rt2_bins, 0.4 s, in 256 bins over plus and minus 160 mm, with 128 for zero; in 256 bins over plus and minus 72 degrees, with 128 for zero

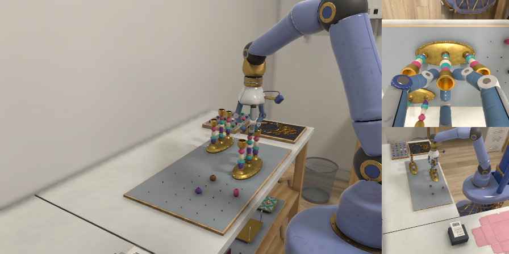R 444 -222 981, 0 0 -100, 51 86 0, 26, tips 0 -21 148, 19 11 147, -17 10 147. Base. Camera 92 715 1330, 50 -80 -33, -85 -53 0

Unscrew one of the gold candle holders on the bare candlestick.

0 128 128 131 128 128 128 240 128 135 126 123 125 125 133 125 125 128 128 128
